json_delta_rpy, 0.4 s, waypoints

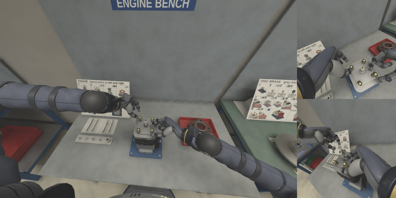R 353 3 275, -13 87 -48, 98 17 5, 14, tips 15 26 125, 15 67 125, 7 44 70, -10 40 65, -21 39 58. L 417 86 312, -4 -40 -91, -99 11 0, 13, tips 15 -27 125, 15 -67 126, 7 -43 74, -10 -40 66, -22 -39 60. Base. Head 5 46. Camera 130 7 709, 70 6 -72, 8 -100 0

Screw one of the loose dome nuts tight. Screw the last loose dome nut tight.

{"right": {"position": {"x": 1.3, "y": 0.9, "z": 22.0}, "rotation": {"roll": -6.3, "pitch": 1.8, "yaw": 10.4}, "thumb": {"thumb_x": 0.0, "thumb_y": 0.1, "thumb_z": 0.0}, "index": {"index_x": -0.1, "index_y": 0.1, "index_z": 0.0}, "middle": {"middle_x": 0.0, "middle_y": 0.0, "middle_z": 2.5}, "ring": {"ring_x": 0.0, "ring_y": 0.4, "ring_z": 1.6}, "little": {"little_x": 0.0, "little_y": 0.0, "little_z": 1.0}}, "left": {"position": {"x": 0.6, "y": 0.1, "z": -0.2}, "thumb": {"thumb_x": -0.2, "thumb_y": -0.1, "thumb_z": 0.0}, "index": {"index_x": -0.2, "index_y": 1.1, "index_z": -0.1}, "middle": {"middle_x": -0.1, "middle_y": -0.1, "middle_z": 0.2}, "ring": {"ring_x": 0.0, "ring_y": 0.1, "ring_z": -0.4}, "little": {"little_x": 0.4, "little_y": -0.5, "little_z": -0.3}}}
